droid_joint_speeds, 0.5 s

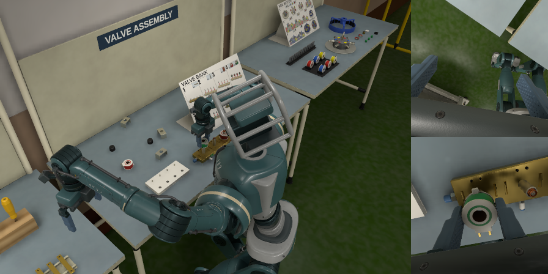R joints 82 72 -76 134 92 -96 81, 322 -264 910, -1 0 -100, -33 -94 0, 43. L joints -9 136 19 79 134 -102 6, 395 427 1188, 0 0 -100, 0 -100 0, 110. Torso joints 324. Base. Camera -177 885 2039, 29 -69 -66, -92 -39 0

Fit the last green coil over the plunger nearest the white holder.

[-0.04, 0.00, -0.02, 0.00, -0.05, 0.04, -0.01, 0.66, 0.00, 0.00, 0.00, 0.00, 0.00, 0.00, 0.00, 0.00, 0.000, 0.000, 0.000, 0.000]
